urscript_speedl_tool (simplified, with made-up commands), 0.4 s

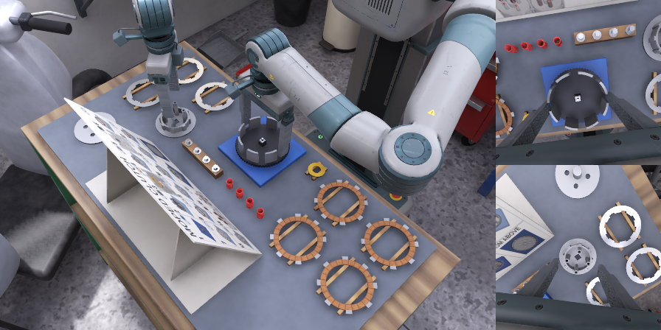R -196 811 802, 0 100 0, 6 0 100, 84. L 35 836 705, -1 100 0, -67 0 75, 120. Camera 909, 0 81 59, 100 1 0

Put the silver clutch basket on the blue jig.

right: speedl(in_tool([0.000, 0.000, 0.000, 0.00, 0.00, 0.00]), a=5)
right: rq_move(89)
left: speedl(in_tool([0.001, 0.000, -0.006, -0.01, 0.00, 0.00]), a=5)
left: rq_move(56)
